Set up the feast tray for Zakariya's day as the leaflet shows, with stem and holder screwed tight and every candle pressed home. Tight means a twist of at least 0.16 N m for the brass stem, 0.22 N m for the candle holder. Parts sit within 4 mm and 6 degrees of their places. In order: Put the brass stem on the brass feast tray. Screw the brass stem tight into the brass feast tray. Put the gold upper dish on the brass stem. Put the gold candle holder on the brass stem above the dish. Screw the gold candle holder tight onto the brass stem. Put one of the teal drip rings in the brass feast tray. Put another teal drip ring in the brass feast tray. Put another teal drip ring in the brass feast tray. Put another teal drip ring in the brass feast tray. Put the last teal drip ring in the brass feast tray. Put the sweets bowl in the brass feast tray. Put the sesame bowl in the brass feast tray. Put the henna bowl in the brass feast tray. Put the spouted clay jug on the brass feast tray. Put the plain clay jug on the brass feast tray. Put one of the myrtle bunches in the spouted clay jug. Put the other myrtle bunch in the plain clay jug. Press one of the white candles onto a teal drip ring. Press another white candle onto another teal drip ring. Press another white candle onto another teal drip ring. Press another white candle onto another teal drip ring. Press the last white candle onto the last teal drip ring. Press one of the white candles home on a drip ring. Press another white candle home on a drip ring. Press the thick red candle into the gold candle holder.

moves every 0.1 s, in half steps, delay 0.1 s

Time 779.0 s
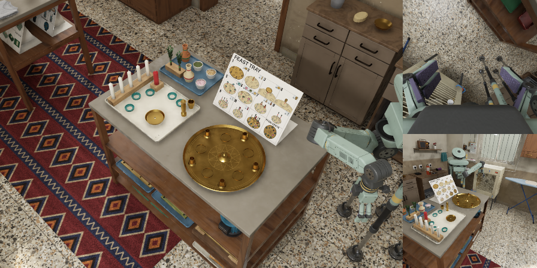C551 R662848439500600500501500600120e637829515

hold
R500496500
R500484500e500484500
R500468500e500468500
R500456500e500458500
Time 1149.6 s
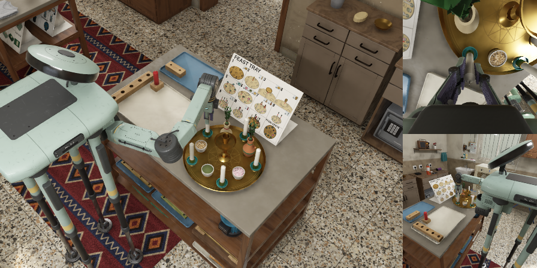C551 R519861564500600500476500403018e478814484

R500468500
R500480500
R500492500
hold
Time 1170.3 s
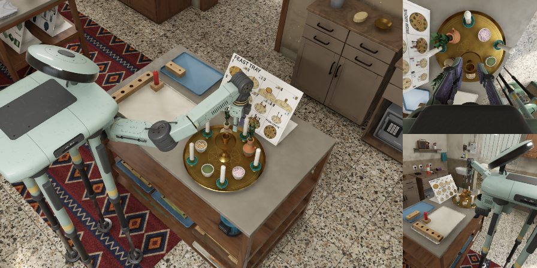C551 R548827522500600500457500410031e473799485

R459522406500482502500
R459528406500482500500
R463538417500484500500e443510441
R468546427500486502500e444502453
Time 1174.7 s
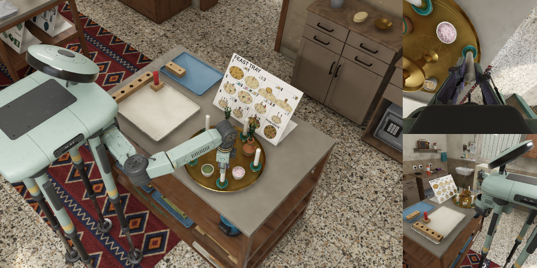C551 R534856490500600500476500403018e452814458

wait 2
R500500500
hold
R500504500
R500510500
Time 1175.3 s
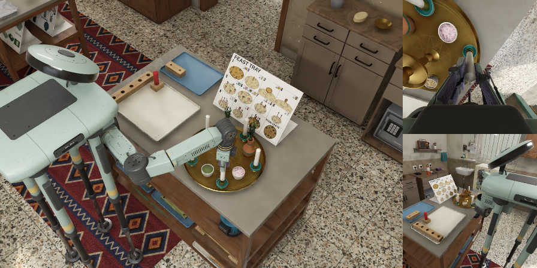C551 R534855490500600500476500403018e452812458

R500512500
R500512500
R500512500
R500512500
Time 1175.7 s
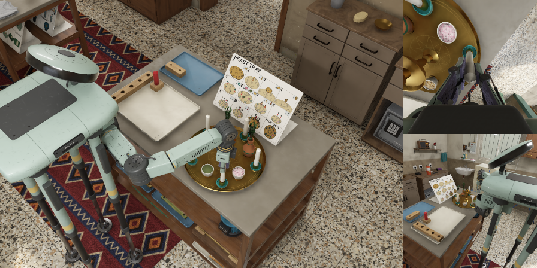C551 R534857490500600500476499403018e452813458

R500510500
R500510500
R500510500
R500512500
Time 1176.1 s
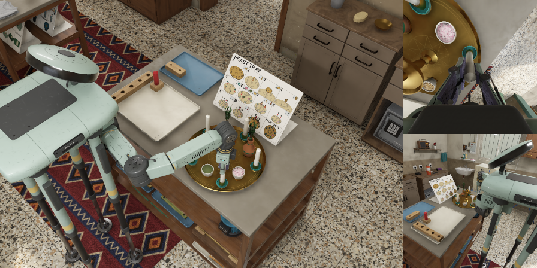C551 R534860490500600500476500403018e452815457

R500512500
R500512500
R500510500
R500510500
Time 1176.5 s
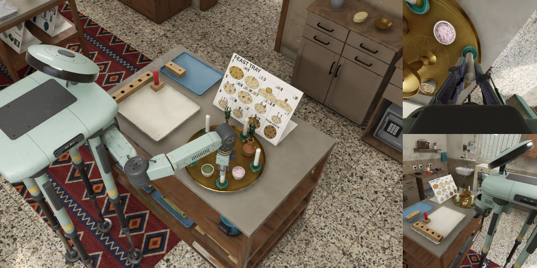C551 R534862490500600500476500403018e452816457

R500512500
R500512500
R500514500
R500518498
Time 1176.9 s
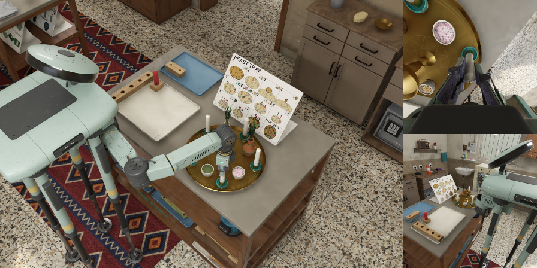C551 R534864490500600500476500403018e452817457

R500522498
hold
R500516500
R500510500
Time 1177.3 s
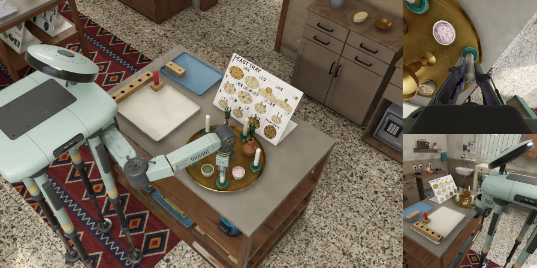C551 R534864490501600500476500403018e451817457

R500504500
R500502500
R500500500
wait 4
R500498498
hold
hold
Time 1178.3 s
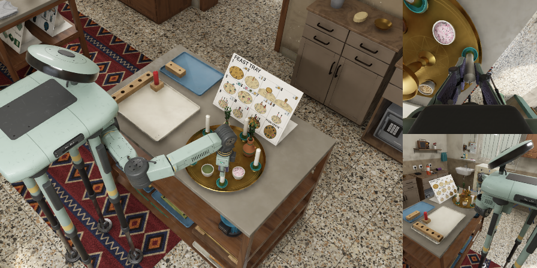C551 R534864490500600500476500403018e452817457

R500498500500500500521
hold
hold
hold
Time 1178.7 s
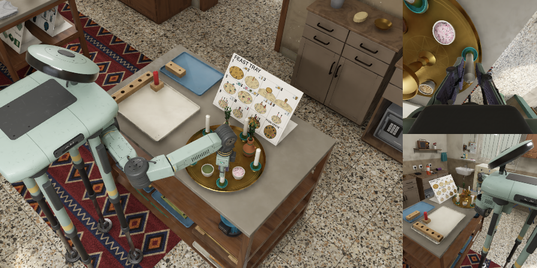C551 R534864490500600500476500403028e452817457

R500502500
hold
R500490500
R500470500
